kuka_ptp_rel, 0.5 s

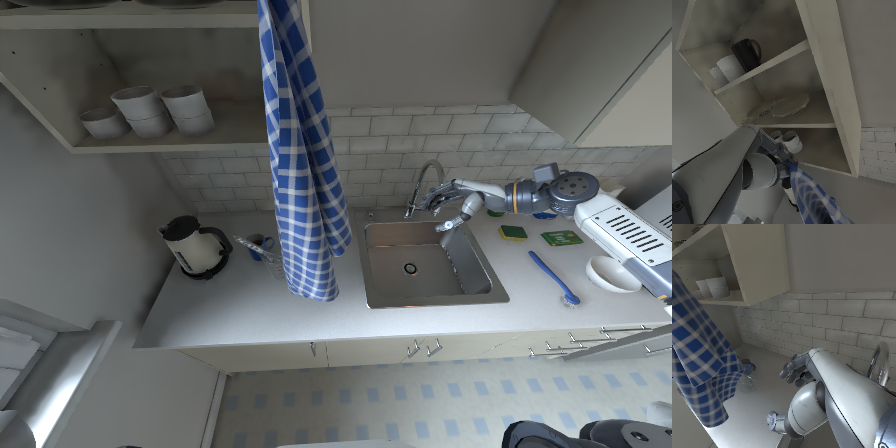R joints 36 72 -35 90 125 -55 -7, 459 -239 1355, -13 70 -70, 96 27 9, 50, tips 15 14 124, 21 79 126, 4 79 126, -12 80 122, -28 81 109. L joints 145 7 -86 61 75 -115 84, 453 67 1756, 37 3 -93, -69 -66 -30, 0, tips 16 -46 125, 28 -51 126, 3 -48 126, -13 -47 122, -28 -49 109. Torso joints 932. Head -3 48. Camera 118 -4 1722, 66 -3 -75, -5 -100 0

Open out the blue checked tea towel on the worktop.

R: PTP_REL {A1 0.16, A2 0.06, A3 0.01, A4 0.08, A5 -0.04, A6 -0.08, A7 0.20}
R: GRIP(50.2)
L: PTP_REL {A1 3.92, A2 -7.32, A3 -16.05, A4 -15.77, A5 14.45, A6 0.08, A7 -0.31}
SET_torso({t1 -1.2})
